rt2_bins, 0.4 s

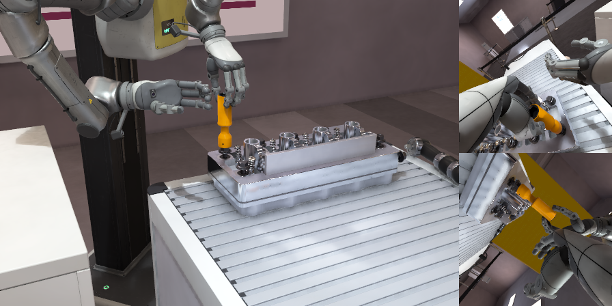R 373 -411 273, 90 -43 5, 43 90 2, 63, tips 12 11 134, 25 90 135, 6 90 135, -11 91 132. L 384 -253 245, 1 -1 -100, -84 54 -1, 33, tips 15 -27 134, 25 -75 135, 6 -76 135, -11 -71 131. Camera 820 -1368 612, -33 86 -39, 94 35 -1

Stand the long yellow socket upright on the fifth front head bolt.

0 128 128 128 128 128 128 100 128 128 128 128 128 128 128 128 128 128 128 128 128 128 131 128 128 128 99 126 139 128 128 117 128 128 118 128 128 114 128
